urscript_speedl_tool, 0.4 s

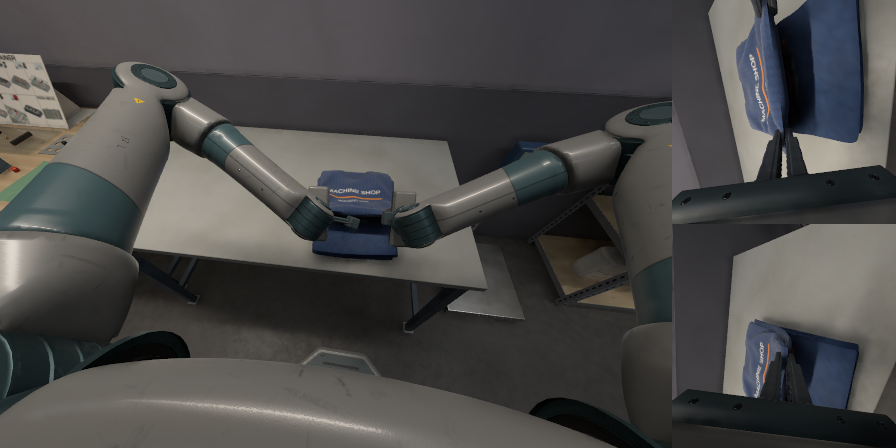R 163 531 422, 4 73 69, -5 69 -72, 9. L -37 532 440, 4 73 69, -5 69 -73, 8. Base. Camera 681, 0 81 59, 100 0 0

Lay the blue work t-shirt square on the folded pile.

speedl(in_tool([0.000, 0.074, 0.009, 0.09, -0.02, -0.01]), a=5) # right
rq_move(246) # right
speedl(in_tool([-0.004, 0.076, 0.011, 0.07, 0.00, 0.01]), a=5) # left
rq_move(246) # left
set_base([0.000, 0.000, 0.000])
